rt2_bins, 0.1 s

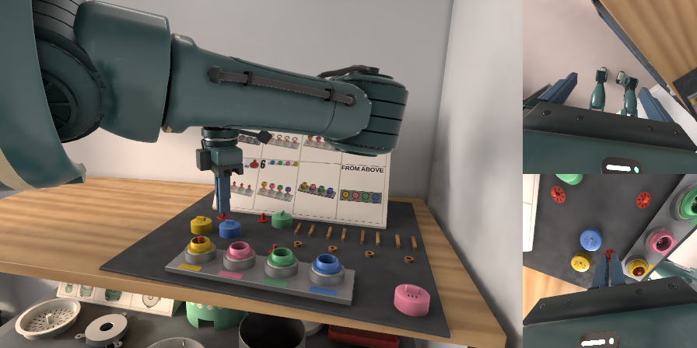R 379 -411 909, 1 0 -100, -99 -13 -1, 6. L 398 124 1057, 0 0 -100, 0 -100 0, 110. Base. Camera -245 -308 1141, 93 -27 -26, -28 -96 -1

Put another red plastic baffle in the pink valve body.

0 110 127 128 128 128 128 246 128 128 128 128 128 128 0 128 128 128
